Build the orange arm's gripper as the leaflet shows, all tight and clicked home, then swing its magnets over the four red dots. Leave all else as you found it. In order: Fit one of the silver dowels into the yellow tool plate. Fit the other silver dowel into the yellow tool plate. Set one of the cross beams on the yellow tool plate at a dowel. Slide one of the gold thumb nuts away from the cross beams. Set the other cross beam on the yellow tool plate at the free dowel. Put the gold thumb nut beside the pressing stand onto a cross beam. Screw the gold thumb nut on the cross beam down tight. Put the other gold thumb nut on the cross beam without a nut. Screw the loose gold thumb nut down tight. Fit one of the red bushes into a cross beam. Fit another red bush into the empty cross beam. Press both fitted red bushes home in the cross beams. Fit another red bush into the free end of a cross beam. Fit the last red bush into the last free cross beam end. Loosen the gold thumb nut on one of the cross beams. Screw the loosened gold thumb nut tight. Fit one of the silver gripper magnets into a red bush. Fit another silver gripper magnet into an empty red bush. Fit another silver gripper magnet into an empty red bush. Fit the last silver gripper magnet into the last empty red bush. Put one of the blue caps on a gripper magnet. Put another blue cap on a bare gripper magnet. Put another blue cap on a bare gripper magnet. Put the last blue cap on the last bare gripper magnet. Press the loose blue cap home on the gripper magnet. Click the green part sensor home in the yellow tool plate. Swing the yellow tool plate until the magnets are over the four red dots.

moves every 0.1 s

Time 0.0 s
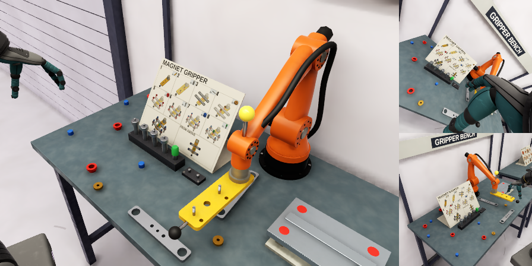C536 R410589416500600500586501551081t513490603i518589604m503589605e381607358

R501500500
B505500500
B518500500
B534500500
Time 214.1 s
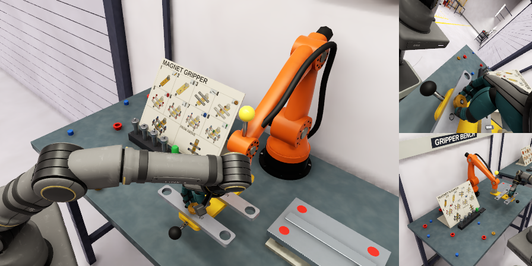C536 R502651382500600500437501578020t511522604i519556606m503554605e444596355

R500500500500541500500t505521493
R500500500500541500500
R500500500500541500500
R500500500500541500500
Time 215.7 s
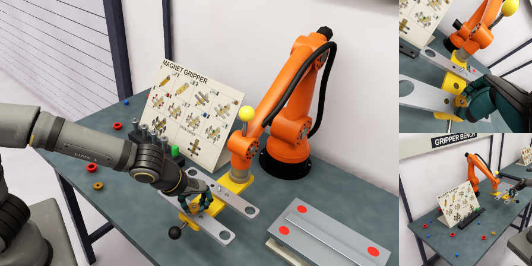C536 R502651383499600500595501530020t512522604i517556606m503554605e406575363

R500500501500540500500
R500500502499541500500
R501500501499541499500
R501500501499542499500
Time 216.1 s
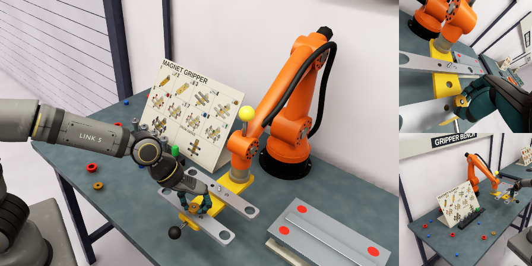C536 R502651383498600500599502484020t512522604i517556605m503554605e406575364

R501499501499541499500
R501499501499541499500
R502499501499541500500
R502500501499542500500
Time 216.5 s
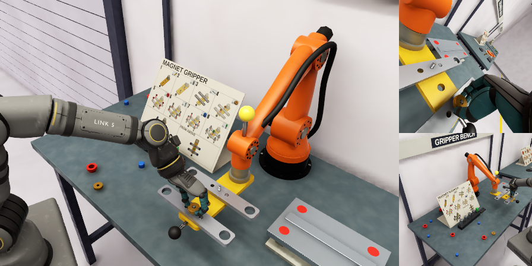C536 R502651383499600501581501441020t513522604i517556605m503554605e412577366

R502500501499542500500
R501500501499541500500
R501500501499541500500
R501499501500541500500e533517509
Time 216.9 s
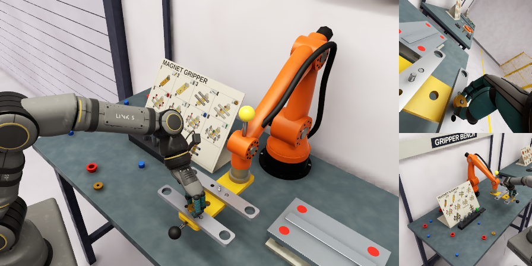C536 R502651383500600501545501411020t512522604i517556605m503554605e422580370

R501499501500539500500
R501500501500533500500
R501500501499525500500
R501500501499515500500
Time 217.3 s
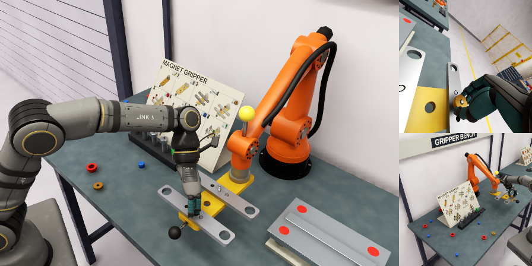C536 R503651383500600501507501400020t512522604i517556605m503554605e430586372

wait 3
Rt503514496i500489497m500497499
Rt501503500i500497500m500499500
Rt500499500i500501500m500501500
Rt500499500i500501500m500501500
Rt500498500i500502500m500502500
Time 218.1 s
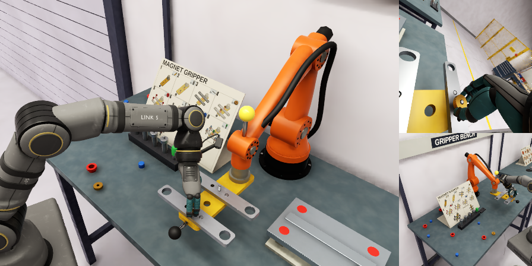C536 R503651383500600500501500400024t512520604i517559606m503556605e432587373

R501500500t500498500i500502500m500503500
Rt501493500i500506500m500508500
Rt501491500i500509499m501513500
Rm501510500
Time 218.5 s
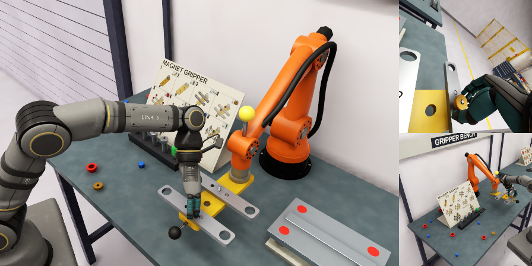C536 R503651383500600500501500400039t513514605i517565606m503565605e432587373

Ri500504499m501505500
hold
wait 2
R500502499
R501503499500497500500
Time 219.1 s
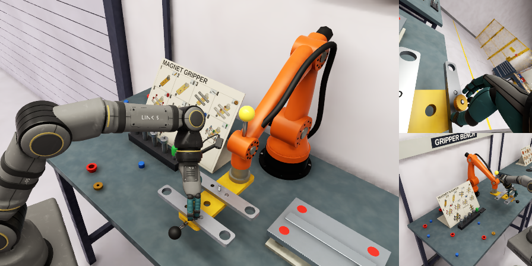C536 R503651383500600500501500400044t513511605i517568605m504568605e432587373

R501502499500488500500
R500501500500476501500
R500499500501460500500
R500499500501447500500
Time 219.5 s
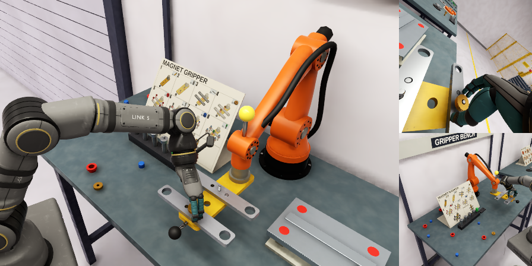C536 R503652384500600500530501405044t513511605i517568605m504568605e428584371

R500499500500440500500
R500500500500437500500
R500500500500437500500
R500500499500438500500
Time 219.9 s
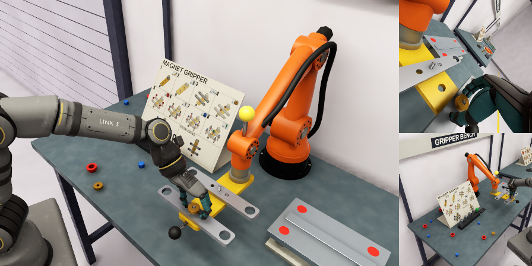C536 R502652384499600500581501441044t513511605i517568605m504568605e413577366

R499499499500444500500
R500499499501450499500
R501499500501455499500
R502499499501458499500
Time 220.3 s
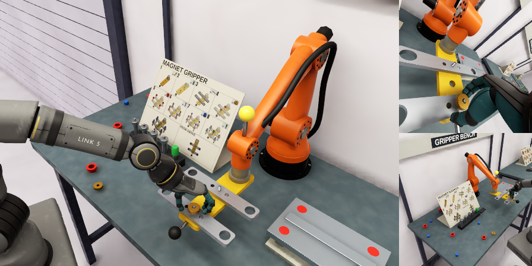C536 R501652384499600499600501504044t513511605i517568605m504568605e405576364

R502499499500458500500
R502499499500455500500
R502500500501448500500
R502499501501442499500
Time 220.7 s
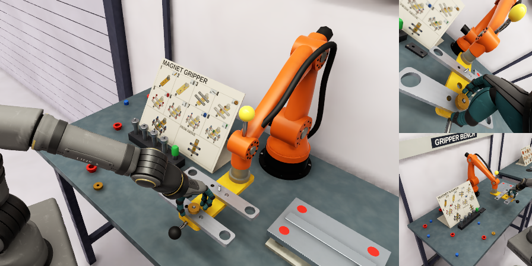C536 R501652383499600498584502554044t513511605i517568605m504568605e409576362

R502499501502438499500
R501499501501436500500e544516479
R501500500501436500500
R501500500501436501500
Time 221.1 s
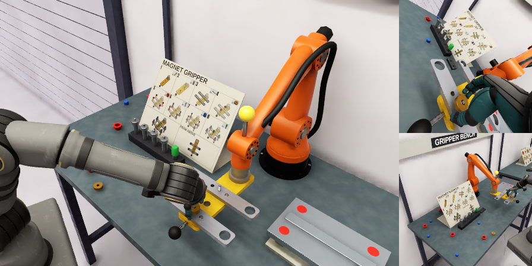C536 R502652383501600499527501596044t513511605i517568605m504568605e422580356

R500500499501436501500
R500500500500436501500
R500500500500437500500
R500500500500441500500
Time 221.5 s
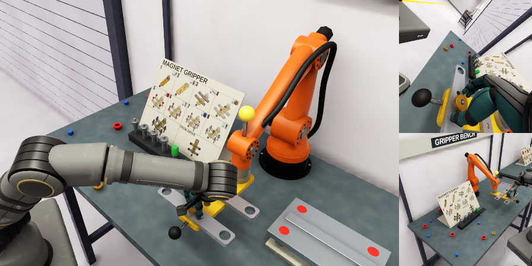C536 R502652383501600500464500593044t513511605i517568605m504568605e438591353

R500500499500450500500
R499500500499463501500
R500500500499479501500
hold
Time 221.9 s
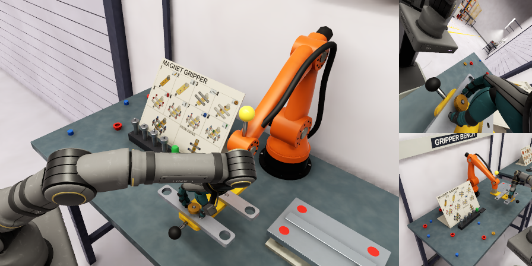C536 R502652382500600500424500565044t513511605i517568605m504568605e448600356

R500499500
hold
hold
Rt500506500i500496500m500496500
Ri500495500m500495500
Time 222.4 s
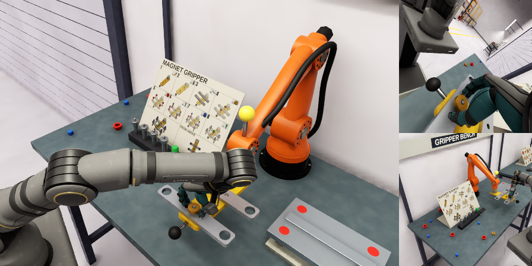C536 R502652382500600500423500564041t513513605i517566605m504566605e448601356

Rt500506500
R500500500t500505500i500496500m500495500
Rt500504500i500496500m500495500
Rt500504500i500496500m500495500
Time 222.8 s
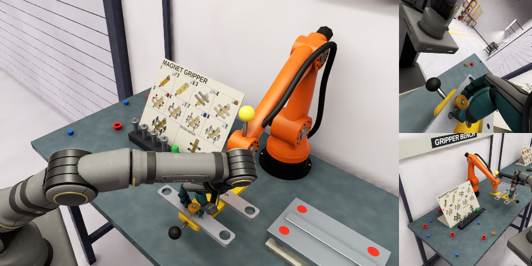C536 R502652382500600500423500564030t513518605i517561605m504561605e448601356

Rt500504500i500496500m500495500
Rt500504500i500496500m500495500
Rt500499500i500496500m500495500
Rt500501499i500501500m499500500
Rt500509498i500497499m500499499
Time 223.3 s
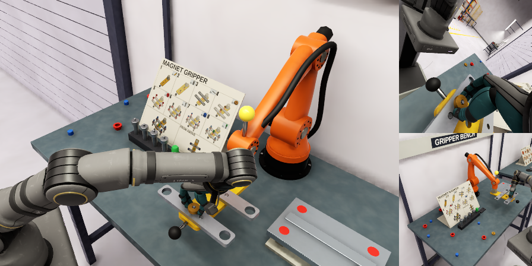C536 R502652382500600500423500564025t513519605i517557605m504556606e448601356

Rt501518495i500493498m500497498
Rt502524493i500487497m500493498
Rt502522493i500487496
hold
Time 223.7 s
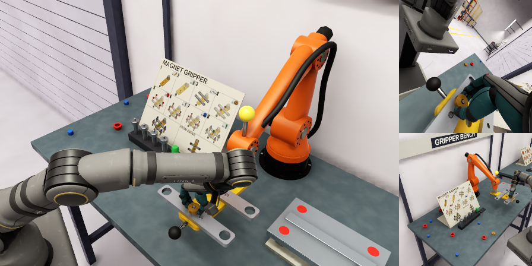C536 R502652382500600500423500564021t513522604i518557605m503555605e448601356

hold
hold
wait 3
R500500500500502500500
R500500500500508500500
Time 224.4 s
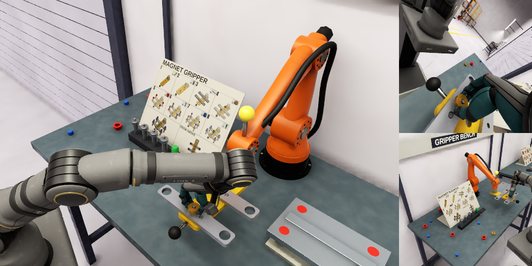C536 R502652382500600500423500564021t513522604i518557605m503555605e448601356

R500500500500517500500
R500500499500527500500
R500500499500535499500
R500500500500539499500
